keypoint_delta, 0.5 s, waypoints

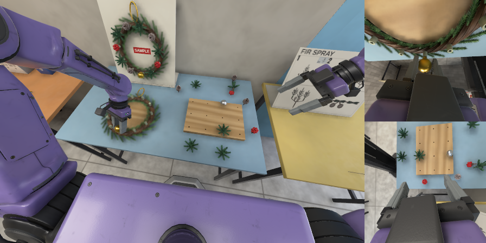R 381 335 293, -57 82 1, 2 0 100, 94. L -295 506 267, -26 88 -40, 84 0 -54, 34. Base. Camera 570, 0 86 52, 100 0 0

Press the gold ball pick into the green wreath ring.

R500500500 L500510500493500504507500496
